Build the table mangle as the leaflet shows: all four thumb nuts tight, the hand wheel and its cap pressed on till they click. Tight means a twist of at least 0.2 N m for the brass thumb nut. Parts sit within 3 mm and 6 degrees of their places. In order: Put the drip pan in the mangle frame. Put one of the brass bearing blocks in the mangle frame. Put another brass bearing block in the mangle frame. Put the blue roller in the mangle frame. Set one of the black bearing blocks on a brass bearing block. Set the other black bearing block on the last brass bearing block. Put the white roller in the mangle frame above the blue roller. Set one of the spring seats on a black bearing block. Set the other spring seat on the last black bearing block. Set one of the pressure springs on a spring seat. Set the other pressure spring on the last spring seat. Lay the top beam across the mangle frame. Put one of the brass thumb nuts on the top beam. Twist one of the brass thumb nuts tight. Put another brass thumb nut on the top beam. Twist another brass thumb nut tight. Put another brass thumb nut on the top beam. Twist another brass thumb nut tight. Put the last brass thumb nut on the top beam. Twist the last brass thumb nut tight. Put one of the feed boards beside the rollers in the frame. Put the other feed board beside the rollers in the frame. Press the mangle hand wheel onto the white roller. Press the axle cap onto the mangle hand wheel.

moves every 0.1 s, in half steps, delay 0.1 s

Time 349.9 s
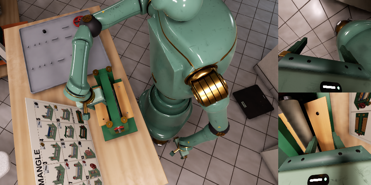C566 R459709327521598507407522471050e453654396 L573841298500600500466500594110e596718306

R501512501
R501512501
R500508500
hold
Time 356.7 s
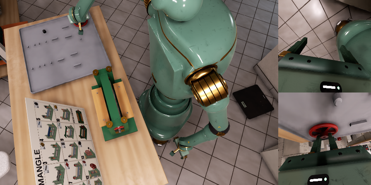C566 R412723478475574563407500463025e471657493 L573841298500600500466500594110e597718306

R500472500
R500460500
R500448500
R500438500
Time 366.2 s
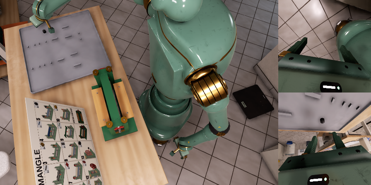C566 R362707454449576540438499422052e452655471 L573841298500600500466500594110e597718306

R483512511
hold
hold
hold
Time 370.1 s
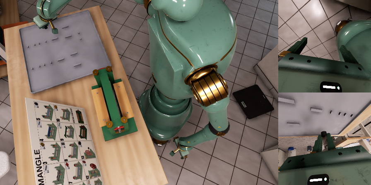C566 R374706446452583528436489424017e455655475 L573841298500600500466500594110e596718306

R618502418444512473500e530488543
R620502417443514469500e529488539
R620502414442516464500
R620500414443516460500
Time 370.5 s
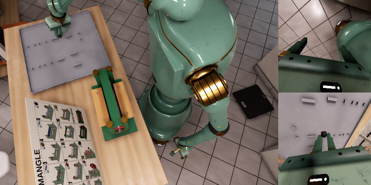C566 R397707428469595496426473438017e461653484 L573841298500600500466500594110e596718306

R620500414443514457500
R621498416445514456500
R621498416449512455500
R618496416453510453500
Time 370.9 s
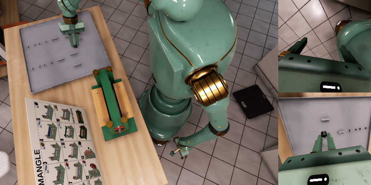C566 R421707410493592460413475457017e467654490 L573841298500600500466500594110e596718306

R617496414459510454500
R611494417462508456500
R600494425469506461500e497516494
R584496434475504468500e493512493
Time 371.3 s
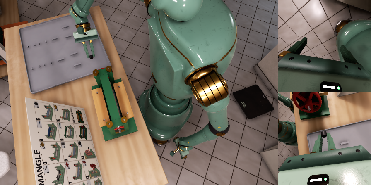C566 R444706393515575436406492468017e469657492 L573841298500600500466500594110e596718306

R559498449485502481500
R539498463492502491500
R520498481
hold
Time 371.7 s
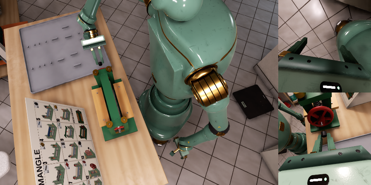C566 R455706383523567429405500470017e467659490 L573841298500600500466500594110e596718306

R501500499
hold
R500500497
R503500489
R506500480
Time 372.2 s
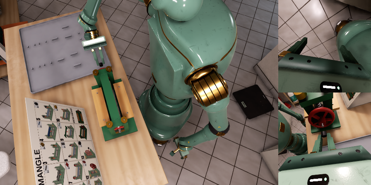C566 R455706382522566429405500470017e467660489 L573841298500600500466500594110e596718306

R506498478
R506498480
R506500486
R505500490
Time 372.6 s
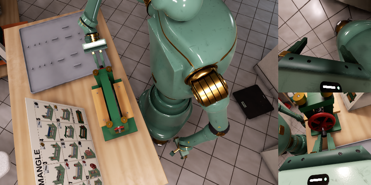C566 R456706378523566429405500470017e464661486 L573841298500600500466500594110e596718306

R503498494
R502498496
R503500492
R505500490
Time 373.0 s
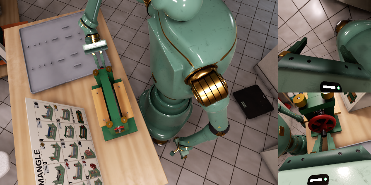C566 R457706376522566429405500470017e463661485 L573841298500600500466500594110e596718306

hold
hold
hold
R503500494
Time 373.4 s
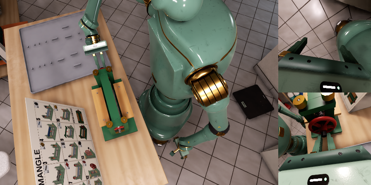C566 R457706375522566429405500470017e463661484 L573841298500600500466500594110e596718306

R505500487
R506500486
R506500483
hold
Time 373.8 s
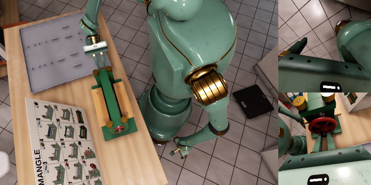C566 R458706375522567429405500470017e462661484 L573841298500600500466500594110e596718306

hold
R505500490
R503500494
R501500499
R500500503
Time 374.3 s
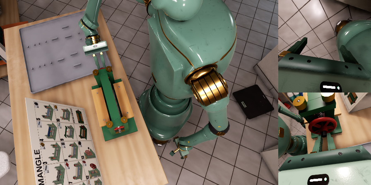C566 R458706375522567429405500470017e462661484 L573841298500600500466500594110e596718306

hold
hold
hold
R500500500
R500500500500498500514
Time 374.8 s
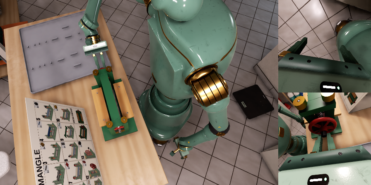C566 R458706375522566429405500470017e463662484 L573841298500600500466500594110e596718306

R500500500500498500511
hold
R501498499
R500496500
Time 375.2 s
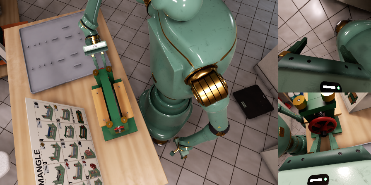C566 R457706375523566429405500469028e462662484 L573841298500600500466500594110e596718306

R498492507
R495486515
R492478524
R491468531
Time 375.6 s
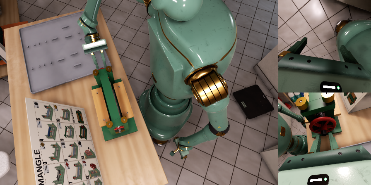C566 R457704377523566429405500469028e463661485 L573841298500600500466500594110e596718306

R489448532
R489430532500500500522
R489416532
R489412529
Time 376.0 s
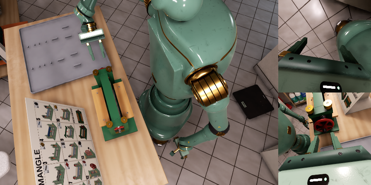C566 R455692384523566429405500470050e467656490 L573841298500600500466500594110e596718306

R491418525
R494432520
R495450513
R497466508
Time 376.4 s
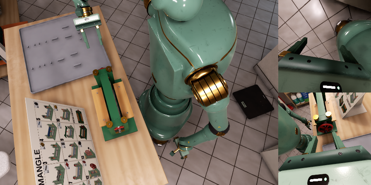C566 R453676389523566429405500470050e470651493 L573841298500600500466500594110e596718306

R498482504
hold
R500498500
hold
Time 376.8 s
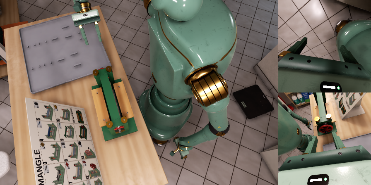C566 R453673390523566429405500469050e470650493 L573841298500600500466500594110e596718306

hold
hold
hold
hold
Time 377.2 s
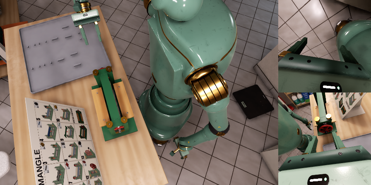C566 R453673390523566429405500469050e470650493 L573841298500600500466500594110e596718306

hold
hold
hold
hold
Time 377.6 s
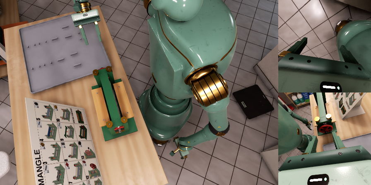C566 R453673390523566429405500469050e470650493 L573841298500600500466500594110e596718306

done
